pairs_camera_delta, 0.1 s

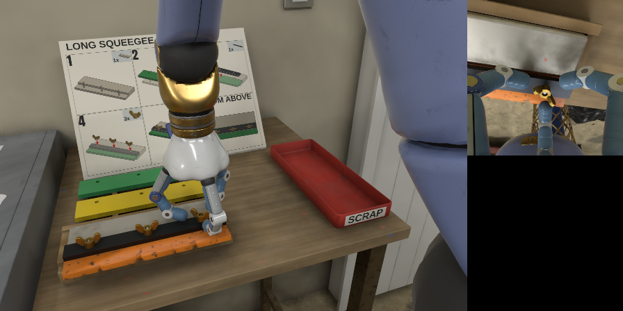R -50 97 526, 2 88 46, 100 -1 -4, 39, tips 0 -28 132, 23 13 132, -24 14 133. Base. Camera 381, -2 -89 -46

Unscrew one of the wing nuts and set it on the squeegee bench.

position x=+1 y=+0 z=+0 rotation rx=+0.7 ry=+25.7 rz=+13.5 grip=+1 thumb thumb_x=+0 thumb_y=+0 thumb_z=+0 index index_x=+0 index_y=+0 index_z=+0 middle middle_x=+0 middle_y=+0 middle_z=+0 | base forward=+0 left=+0 turn_left=+0.0
